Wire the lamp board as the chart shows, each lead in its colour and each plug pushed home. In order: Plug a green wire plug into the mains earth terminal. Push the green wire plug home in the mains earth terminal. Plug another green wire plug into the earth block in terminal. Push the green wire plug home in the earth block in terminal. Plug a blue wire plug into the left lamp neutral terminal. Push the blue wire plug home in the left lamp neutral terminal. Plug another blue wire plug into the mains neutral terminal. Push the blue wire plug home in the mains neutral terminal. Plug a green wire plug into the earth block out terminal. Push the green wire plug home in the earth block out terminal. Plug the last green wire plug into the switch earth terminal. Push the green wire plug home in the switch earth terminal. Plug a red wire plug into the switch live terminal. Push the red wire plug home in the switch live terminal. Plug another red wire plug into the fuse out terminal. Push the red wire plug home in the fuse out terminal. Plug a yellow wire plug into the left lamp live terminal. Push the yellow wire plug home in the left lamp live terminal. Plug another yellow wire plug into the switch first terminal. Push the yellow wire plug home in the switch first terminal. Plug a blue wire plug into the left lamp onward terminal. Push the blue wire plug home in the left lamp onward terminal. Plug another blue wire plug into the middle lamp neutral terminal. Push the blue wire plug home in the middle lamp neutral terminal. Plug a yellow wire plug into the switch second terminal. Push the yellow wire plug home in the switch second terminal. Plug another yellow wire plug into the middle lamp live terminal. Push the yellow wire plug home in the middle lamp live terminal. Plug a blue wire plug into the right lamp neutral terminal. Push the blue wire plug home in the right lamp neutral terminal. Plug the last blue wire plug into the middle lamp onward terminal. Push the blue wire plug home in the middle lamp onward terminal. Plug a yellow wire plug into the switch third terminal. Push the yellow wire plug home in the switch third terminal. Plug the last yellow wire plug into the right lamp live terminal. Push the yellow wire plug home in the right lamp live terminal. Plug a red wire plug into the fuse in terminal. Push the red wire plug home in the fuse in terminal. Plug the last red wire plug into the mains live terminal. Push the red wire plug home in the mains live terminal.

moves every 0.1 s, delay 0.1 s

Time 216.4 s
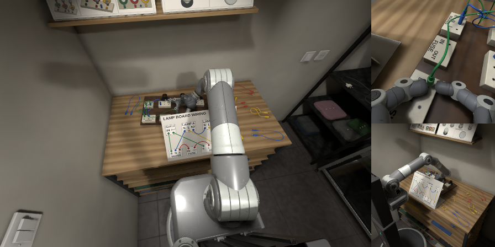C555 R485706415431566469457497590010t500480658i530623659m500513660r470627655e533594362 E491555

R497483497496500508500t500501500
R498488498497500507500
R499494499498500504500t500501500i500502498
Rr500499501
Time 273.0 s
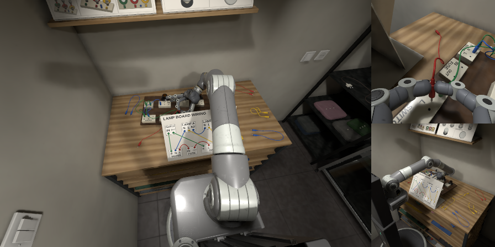C555 R490696410435554447434494575003t500485657i530628654m500512659r470626656e536604364 E491555

R500504500
hold
hold
R503504502
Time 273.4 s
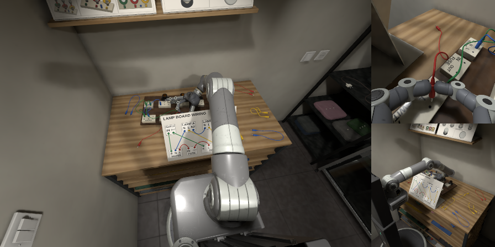C555 R490700410435555447434494575003t500485657i530628654m500512659r470626656e536606365 E491555

R505508503499500500500
R504508502499501501500
R500506501
R500504500
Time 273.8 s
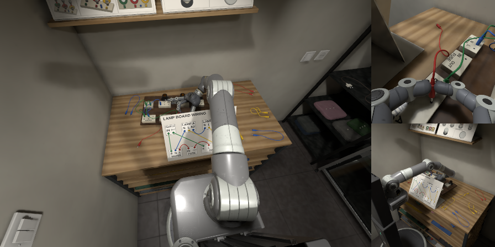C555 R492702411434554447435494575003t500485657i530628654m500512659r470626656e537610365 E491555

R501503502
R503502504502500498500
R505501505503500495500
R506501505503500494500
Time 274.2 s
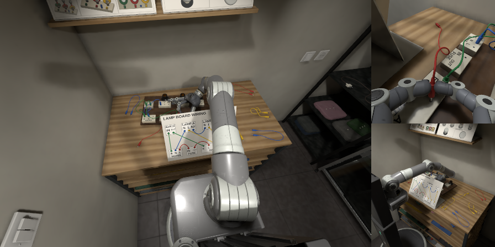C555 R492703412434555448435494576004t500485657i530628654m500512659r470626656e537611365 E491555

R505502504503500494500
R506503504504500494500
R505502504504500495500
R504502504504500495500
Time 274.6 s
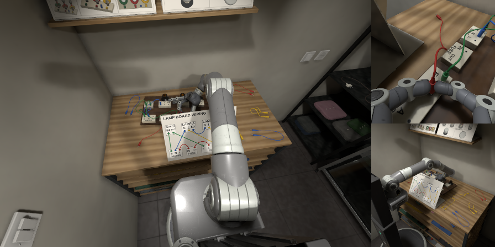C555 R494703413439562451435496576004t500484658i530628654m500512660r470626656e535606365 E491555

R503502504503500495500
R503503503502500496500
R502504502
R501504501
